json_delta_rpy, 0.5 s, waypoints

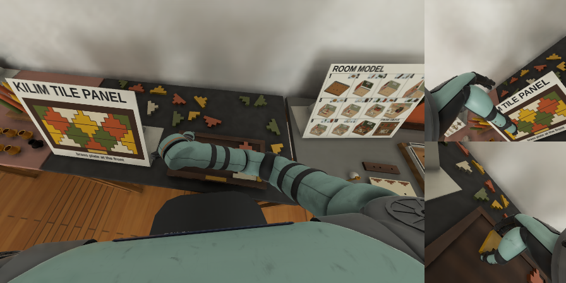R 366 60 63, 0 0 -100, 98 -22 0, 47, tips 12 10 104, 19 69 105, 3 69 105. L 401 368 459, 0 0 -100, -100 0 0, 81, tips 13 10 103, 18 -89 104, 3 -90 105. Base. Head -5 56. Camera 116 -4 569, 47 -5 -88, -8 -100 1

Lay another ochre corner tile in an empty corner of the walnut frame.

{"right": {"position": {"x": -48.3, "y": 54.0, "z": -6.5}, "rotation": {"roll": 0.0, "pitch": 0.0, "yaw": 0.1}, "grip": 0.40, "thumb": {"thumb_x": 3.0, "thumb_y": 34.3, "thumb_z": -9.1}, "index": {"index_x": -1.1, "index_y": -22.2, "index_z": -4.2}, "middle": {"middle_x": 0.1, "middle_y": -12.2, "middle_z": -2.3}}, "left": {"position": {"x": -0.3, "y": 0.2, "z": 0.2}}}
